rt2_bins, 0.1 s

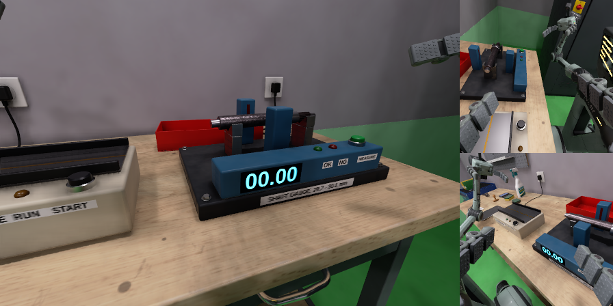R 295 -282 223, 62 74 -27, 63 -67 -40, 116. L 428 120 266, -16 -93 -32, -92 2 39, 116. Camera 156 -31 175, 88 -31 -36, -33 -94 0

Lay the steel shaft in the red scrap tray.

0 131 127 127 129 122 133 0 128 128 128 128 128 128 0
